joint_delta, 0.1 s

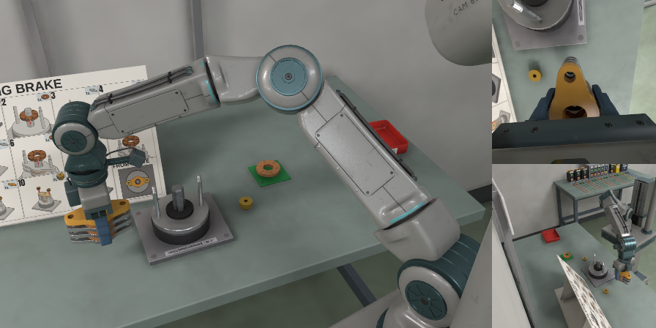R joints -12 50 51 75 -39 73 -16, 521 393 956, 0 -1 -100, -99 16 0, 58. Torso joints 481. Camera -237 526 1657, 68 -40 -61, -52 -86 -1

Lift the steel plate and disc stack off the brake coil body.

R469549492486466472528490
